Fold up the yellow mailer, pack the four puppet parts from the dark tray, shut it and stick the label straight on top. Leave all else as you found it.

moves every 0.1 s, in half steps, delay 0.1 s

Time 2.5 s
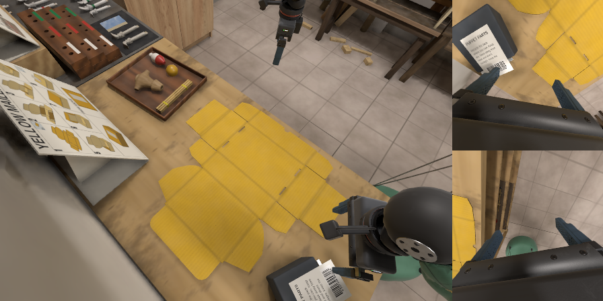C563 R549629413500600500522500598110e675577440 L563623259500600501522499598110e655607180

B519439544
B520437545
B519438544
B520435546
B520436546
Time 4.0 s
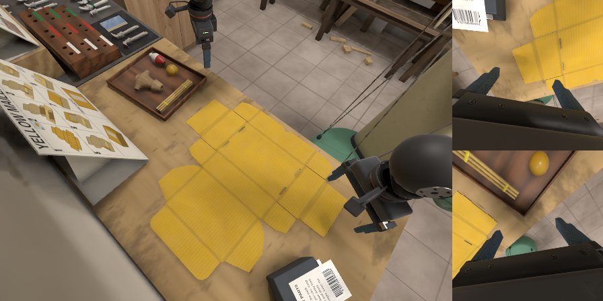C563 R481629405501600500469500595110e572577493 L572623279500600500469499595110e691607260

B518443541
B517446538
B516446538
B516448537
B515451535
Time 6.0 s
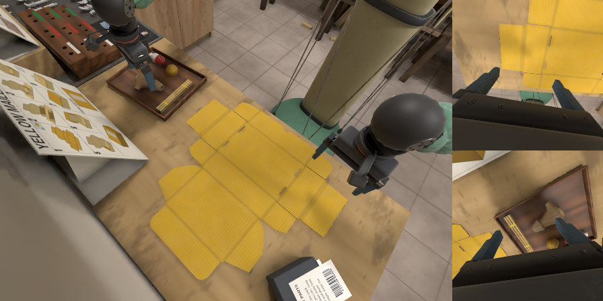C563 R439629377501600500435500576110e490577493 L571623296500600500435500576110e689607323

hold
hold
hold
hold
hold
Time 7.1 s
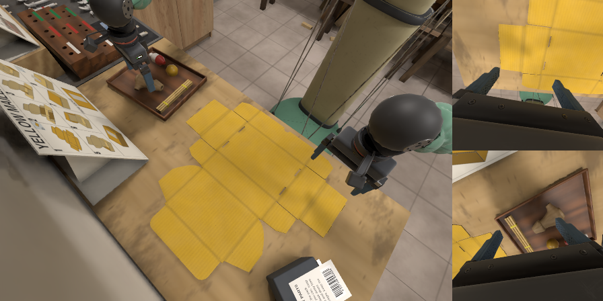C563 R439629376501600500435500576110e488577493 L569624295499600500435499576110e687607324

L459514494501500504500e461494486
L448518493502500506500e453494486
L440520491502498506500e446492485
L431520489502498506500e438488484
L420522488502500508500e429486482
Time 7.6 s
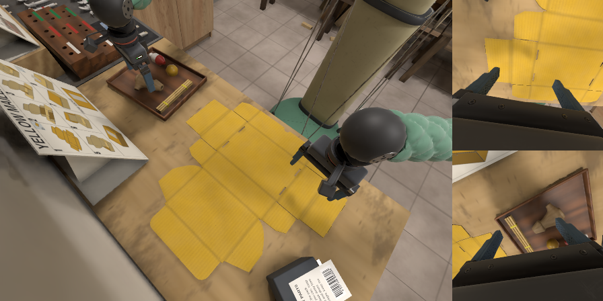C563 R438629376501600500435500576110e488577493 L554629293495600502434495575110e676605321

L412526488500500508500e424482481
L407526485498498509500e420478480
L404524482498498509500e416474479
L400524481498498509500e409470479
L399520477496498509500e407464479
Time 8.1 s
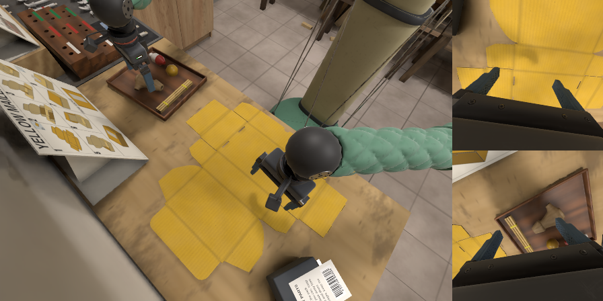C563 R438629376501600500435500576110e488577493 L528637288489599502434491574110e657599315

L398516475494498510500e406460480
L401512471494496508500e404454480
L406510467492496508500e405452484
L410504464490496509500e407448485
L417498460490496509500e410446487
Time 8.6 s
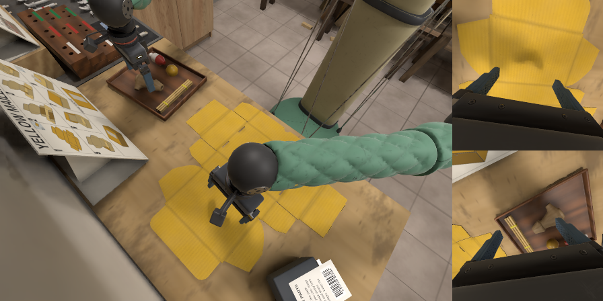C563 R438629376501600500435500576110e488577493 L500642280483598495432491573110e635587310

L422490455490496509500e411442491
L428486449488496507500e413440492
L434480447486496508500e416440496
L444476447486494508500e423442500
L451472447488496507500e426444503
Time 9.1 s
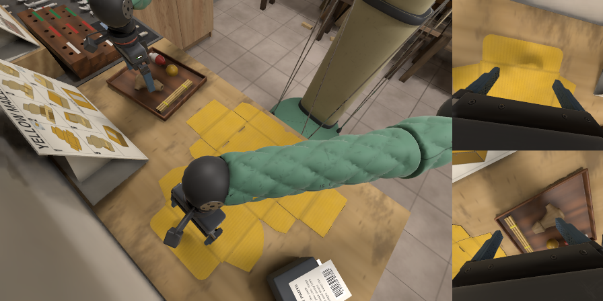C563 R438630376501600500435500576110e488578493 L482640268477596485430495571110e620575307

L457470447488496507500e429446505
L466468449488496507500e436450507
L471466454489496507500e439454510
L477468459489496505500e442460514
L483472467491498505500e448466514
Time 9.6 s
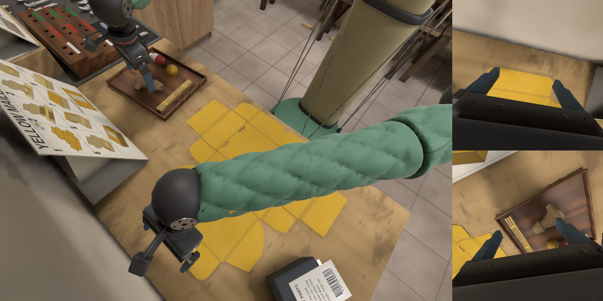C563 R438629376501600500435500576110e488577493 L470632253473592472427499568110e606560304

L486476473493498504500e453472517
L495482481e458480520
L500490492e462486520
hold
hold
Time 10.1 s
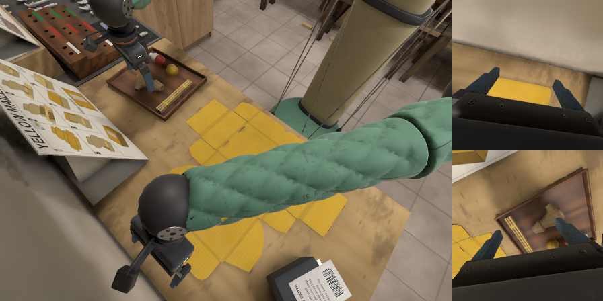C563 R438629376501600500435500576110e488577493 L467629249471591469426500568110e604557304

R531498500499490513460 L504540501499500502475
R560500500500482525460 L506582500
R574506497501478529460 L507586504
R573506493500478531460 L505564503
R575506494500478531460 L505538503
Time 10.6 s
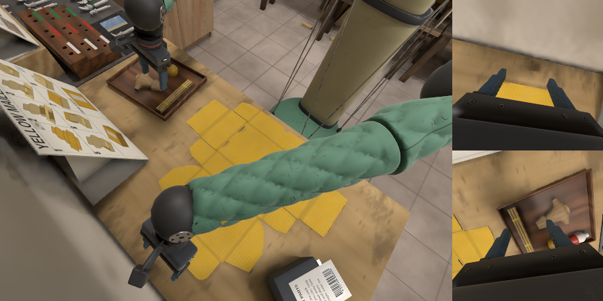C563 R452631375480598499425486565055e490580500 L467646249471590469426499568085e599562311

R574504497499478529500
R573500495499478529500
R573502493501478529500
R573502493501478529500
R573502493499478529500
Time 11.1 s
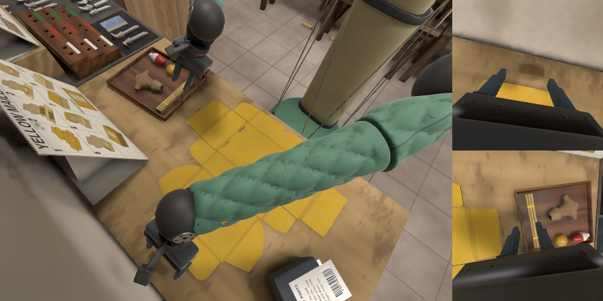C563 R472632374455589492420463548034e493583504 L468647249470590469426499568085e598562312

R573502495499478529500e507508494
R573502495499478529500
R573502495500478531500
R576504496502478531500
R573500493501478529500
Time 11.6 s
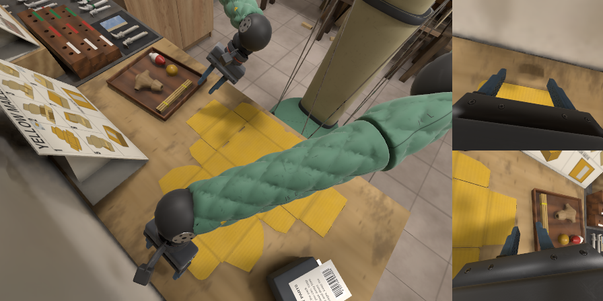C563 R491633372434573481426441532034e496586504 L468648249471590469426499568085e598562312

R572498491499478529500
R572498491499478529500e506510478
R576500490500478531500
R574500491499478529500
R579502495501478529500
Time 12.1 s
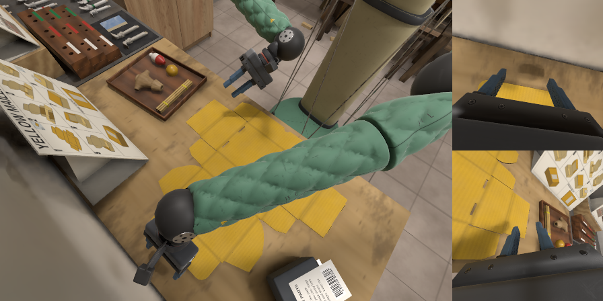C563 R511634370422553465440422517034e499590500 L468648249471590469426499568085e598562312

R578500496501478529500
R579500493500478531500e509510471
R577498494500478531500e508508467
R577498492499478529500e510510466
R580500491499478529500e512512466
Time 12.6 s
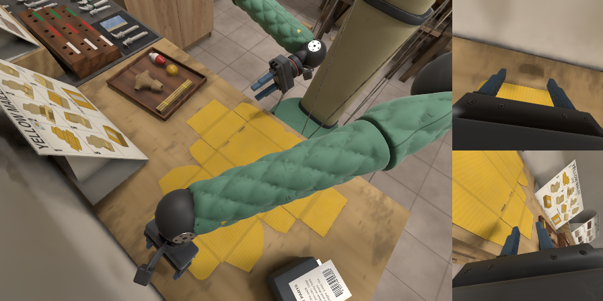C563 R532634368420530449461408506034e502593494 L468648248470590469426499568085e598562312

R578500491499478529500e513510463
R582500490500478531500e513510463
R581500493500478531500e513508463
R581508493501478529500e513508463
R575520493501478527500e515510463
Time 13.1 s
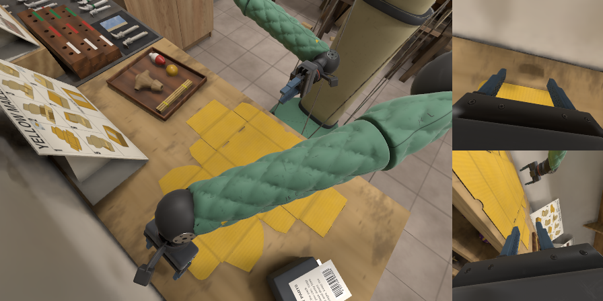C563 R553635365426509433488401500034e506597485 L468647248470590469426499568085e598562312

R560544490500482523500e520516468
R535566491500490515500e524518475
R514582492500494506500e526520481
R500580494e524518487
R498554499
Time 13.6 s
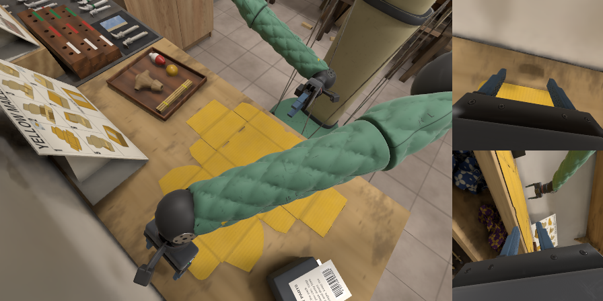C563 R562651363433500426500400500034e512601479 L468648248470590469426499568085e598562312

hold
hold
R501496502
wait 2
L503492503
R502496501
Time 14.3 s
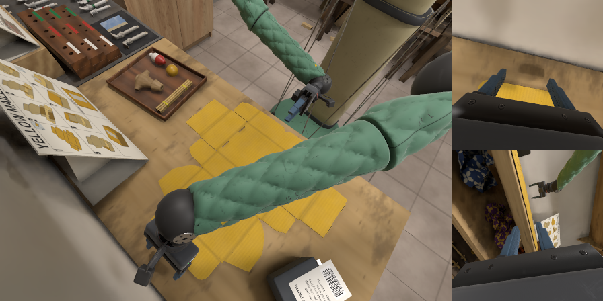C563 R562656363433500426500400500034e514603479 L468648248470590469426499568085e598562312

hold
R501496502
hold
L503494503
R499498498 L503506505
R494498491 L506530507
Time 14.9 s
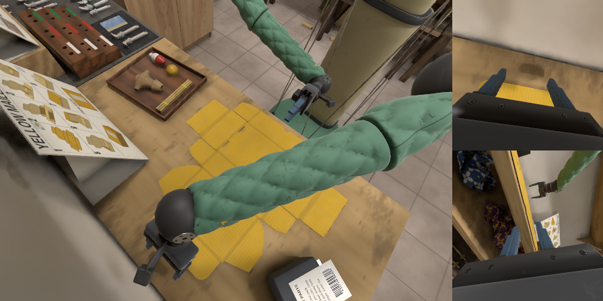C563 R562655363433500426500400500034e514603479 L468647248470590469426499568085e598562312

R490496486 L509536512
R490494484500502500500 L515524519
R493496489 L526510526
L536500536e533518485
L544496542500500500500
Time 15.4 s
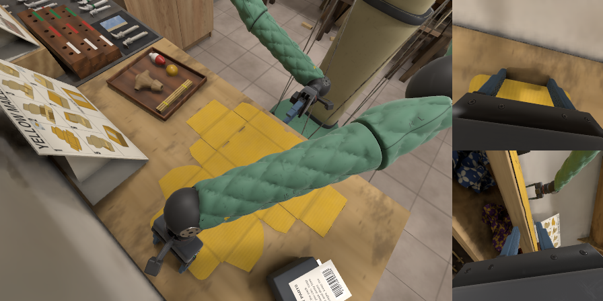C563 R559655359432500427500400500034e514602477 L471654253471590468426499567085e605568311

L547498545
R502498499 L541500545
L530500535
L519502524
L507502512
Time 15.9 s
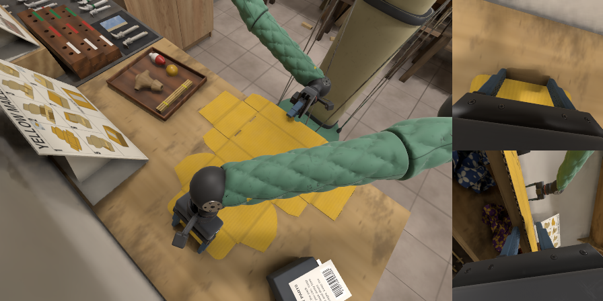C563 R559655359432500427500400500034e514602477 L481654263470590468426500567085e619573306

L503500505
hold
hold
R500498500500500500466 L510470497504500501460
R499498498 L523442492509502502460e518482474
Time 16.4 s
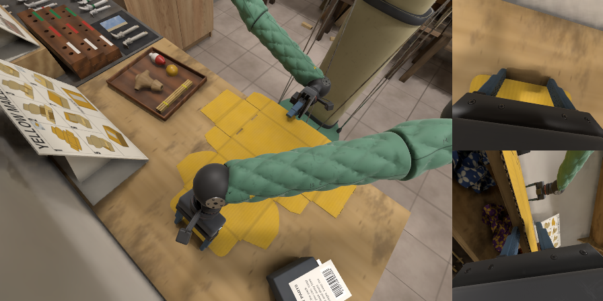C563 R559655359432501427500400500026e514602477 L482653264470590469426499567085e620573305

L551432490518504506460
L576444498525504508465
L593450500529506509500
R501494502 L592450502529506509500
R492480508499494496500e476480504 L594452502529506509500
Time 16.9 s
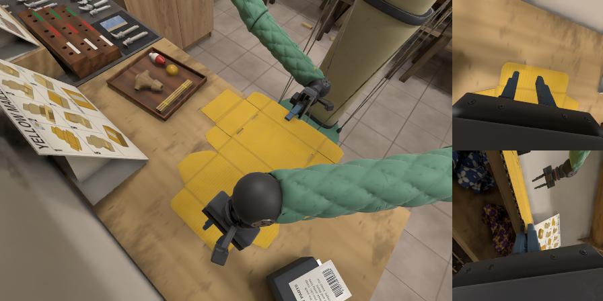C563 R559655359432501427500400500003e514602477 L502638262463593490430479568035e646571293

R483464515499490490500e457466518 L592454502531506508500
R476454519501488487500e448458528 L590452503531506508500
R474450519501486487500e445456533 L590452505529508509500
R473446522500486485500e444450538 L590450505529508509500
R471442522502486483500e441444543 L594450502531506508500
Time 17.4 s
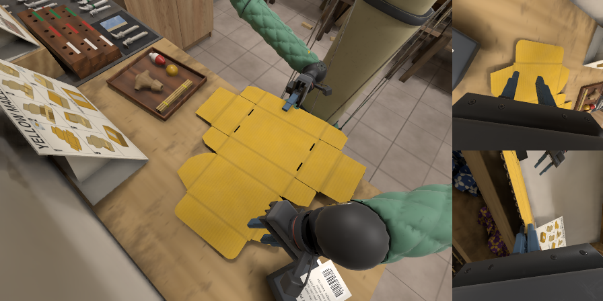C563 R554645362441508420490401498003e503594484 L524628263457589515436459564035e668570288

R471440522502484483500e441438543 L594448502531506508500
R471444522502484485500e445436542 L589452507529506509500
R470444520502484485500e447432543 L581460516532508510500
R472448520502484485500e453436542 L571474527534508512500
R481466515502490491500 L561488535537508513500
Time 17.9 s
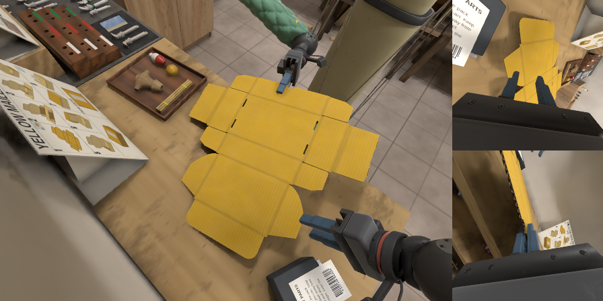C563 R545629368457520412473404491003e485574499 L549616265451576544444434551035e695567287

R493486506 L551498542537508513500
L541508545534508512500e514526521
L533514547534508512500
L530516550535508514500
L533516553533508514500
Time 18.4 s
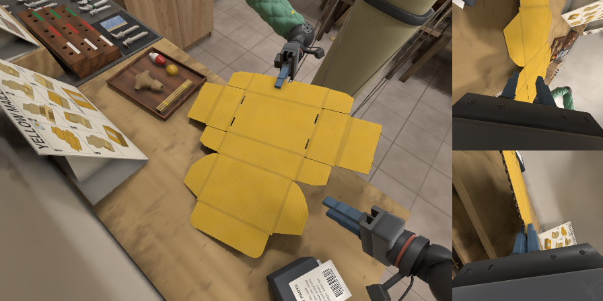C563 R545627368459520411473404491003e484572500 L561619277448551569456415529035e703574294

L532514551532508512500
L535514553534508512500
L534514551534508512500
L534516549532508512500
L531516548532508512500
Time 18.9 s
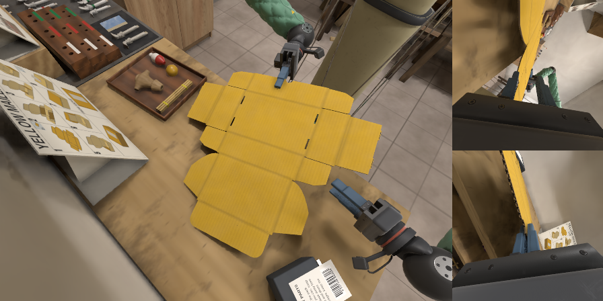C563 R545627368459520411473404491003e484572500 L570624290449521584468405504035e707584303

L526514545532508512500e487536530
L515506527520504507500
L505500511
hold
hold
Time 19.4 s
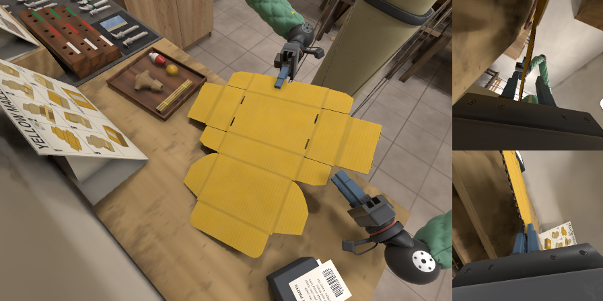C563 R545627368459520411473404491003e484572500 L574627296451505587473404490035e707589308

hold
hold
R499498504
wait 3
L477504514
L451510526
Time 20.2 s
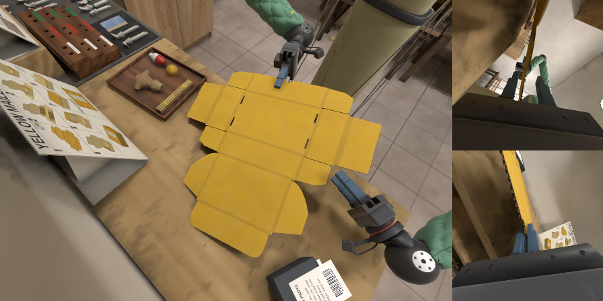C563 R544628369459520411473404491003e484572500 L573627296451505587473404490035e706589308

L440512532
L444512531501500502500
L446512531
L448510530
L456508528
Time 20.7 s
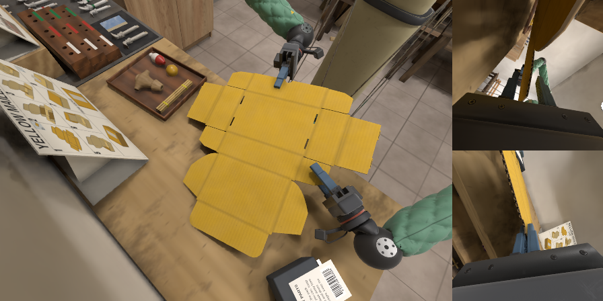C563 R544628369459520411473404491003e484572500 L558631304452504587474404490035e693596311

L469506523e461508502
L481502513
hold
hold
L500496506500500500464
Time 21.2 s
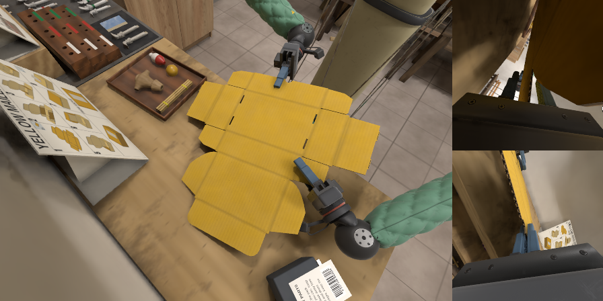C563 R544628369457521412473404491003e485572500 L552633307452504587474404490035e689597312

hold
hold
hold
hold
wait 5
R502496493512496493500 L500500500488502507500
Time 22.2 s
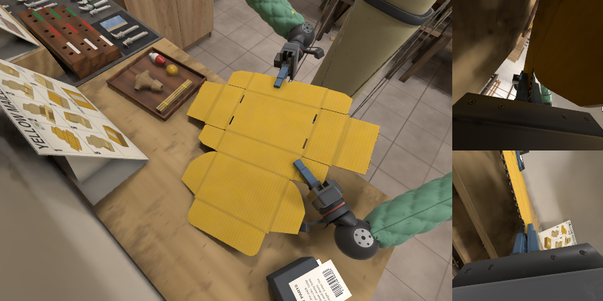C563 R544628369457521412473404491003e485572500 L552632307452504588474404490002e689597312

R503496487527494486500 L498502494475506515500
R502496485533494485500e472458466 L496502493470508518500
R502498485533494485500e472456458 L497504495468510521500
R504500484533494485500e474456455 L496502493468510521500
R504500484533496485500 L498502494468508521500
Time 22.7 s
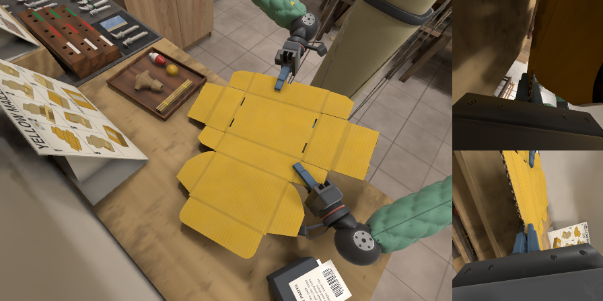C563 R544628366463544418464412469003e480565495 L551634305457515589486401510002e687595309

R506504482531496485500 L498504492469508523500
R506508478532498487500 L497506490469510523500
R506510476530500488500 L497508490469510523500
R505510474527502486500 L497510488471508524500
R506512476527502486500e495470435 L497510490471510524500
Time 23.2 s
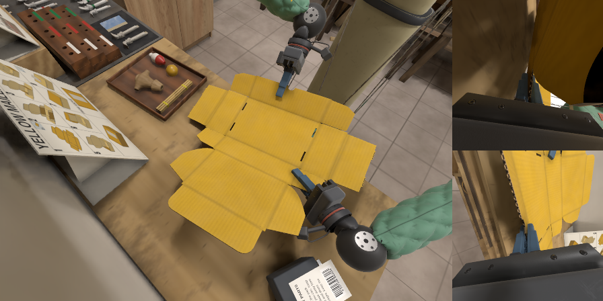C563 R546630360472572436454432443003e475556479 L550636301460533586510408539002e685593307

R506512476527502486500 L497510490471510524500
R505510474527502486500 L497510490471510524500e490494494
R508510475527502486500 L497508490471510524500e490494494
R505512474526502487500 L499508490473510524500
R505514474526504487500 L499508490474508526500
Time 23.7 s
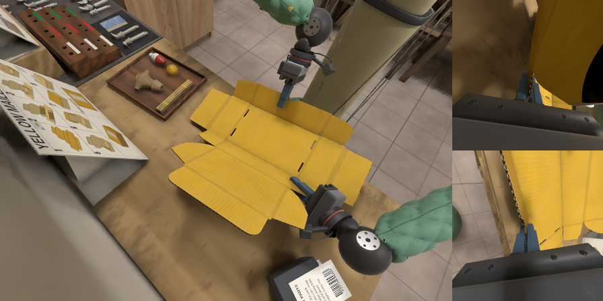C563 R547634354481589458446455429003e475549463 L549640296459545580532426559002e686591305

R507516471526504487500 L499510490474508526500
R508516469524506487500 L501512487474510526500
R508516469523506486500 L503514489474510526500
R507516471523506486500 L505516488474508526500
R506516469523506486500 L503514489474508526500
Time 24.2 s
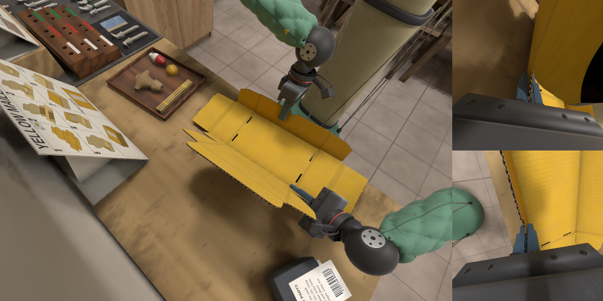C563 R549639346492598482439481423003e479548449 L549644292454553571552452570002e689592307

R507516471524506487500 L501512489474510526500
R505516474521506486500 L502512491476508525500
R502516475523506486500 L502510493477506523500
R500514477523504484500e527510453 L503508495478506520500
R499512480523504484500 L506510498480506518500e502506506
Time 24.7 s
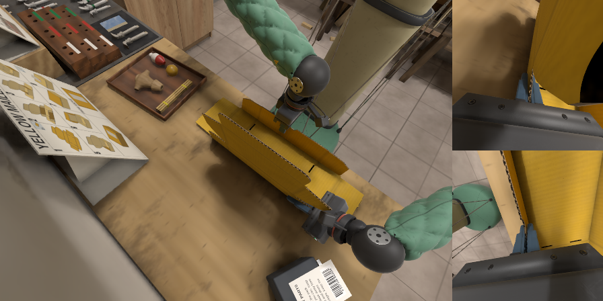C563 R550644340504600503434505425003e484550440 L550647288446556563564479574002e692594309

R496510485524502481500 L504508501480504518500e504506507
R495506489524502481500 L503506505481502515500
R496502493515502488500
L502498506496502501500
hold
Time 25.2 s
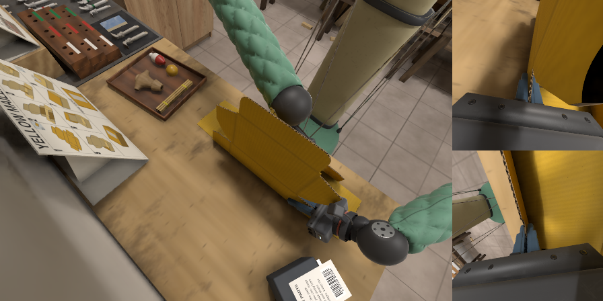C563 R549647336521595523436532430003e489553433 L550650287439557555567500574002e697595311

hold
R487488483490500509531
R473482468482500517500
R467484461477502521500
R469492461473504524500
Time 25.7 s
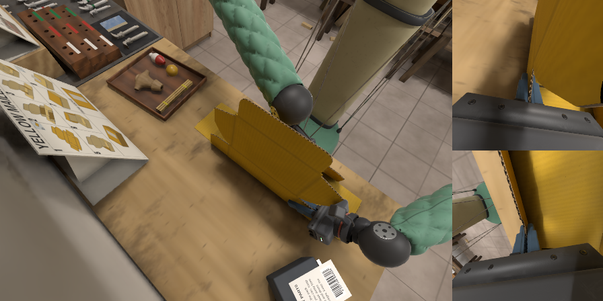C563 R546645332514598516435521427021e488550433 L550650286438557554566500575002e697595312

R473506470477502521500
R476512473480500518500
R485510483
R495500497
R510484514497502503500e498492499 L502498508
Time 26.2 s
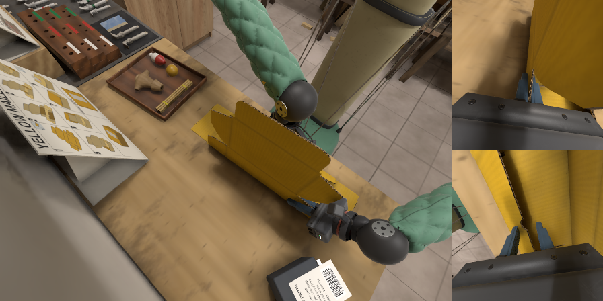C563 R541647326501600502433502426035e488549432 L550650287438557555566500575003e697595312

R522468529e489486507
R531464539e489490511
R532468543e489494513
R518458537497500497500e486490518
R499450529494500493500
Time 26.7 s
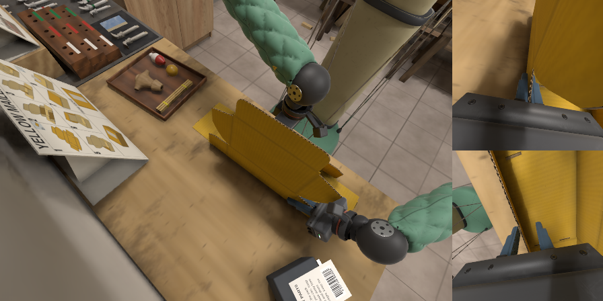C563 R547640334500600500433500426034e483545437 L550650288439557556567499574002e697595311

R465466526488500485500
R441494526479500477500
R425504528476500473500
R425506528476500473500
R422504527476500473500e481516600
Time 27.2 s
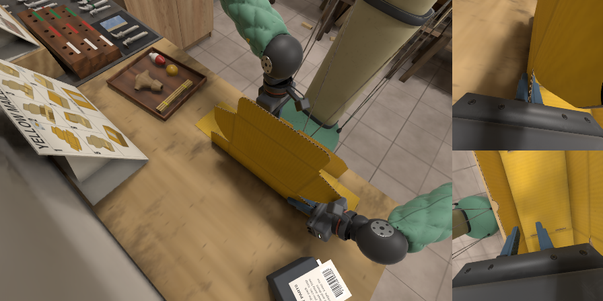C563 R534635340517597484433500426034e475547463 L550650288440557556567499574002e697595311

R424504526476500473500e487516592
R421500523474500474500e494520586
R426500524475500476500
R423498523477500475500
R424500518477500475500
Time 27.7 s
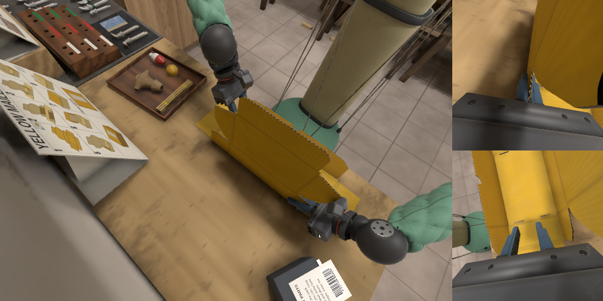C563 R516636346538586466433500426034e473550484 L550650288440557556567499574002e697595311

R431504498479500477500
R441510474483500482500
R451512455486500485500
R458512451489500489500e523538446
R477504469
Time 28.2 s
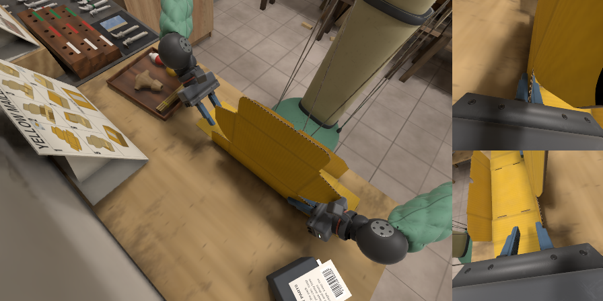C563 R497639342553570452433500426034e478561490 L550650288440557556567499574002e697595311

R494498491
hold
hold
R501498502
L501498502498500501500
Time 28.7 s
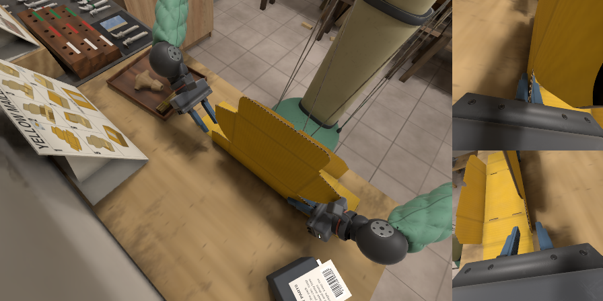C563 R494640338555567450433500426034e479563486 L550650288440557556568499574002e697595311

R509508495
R524528483
R535540476500502500500
R534536479500508500500
R528524490503516503500
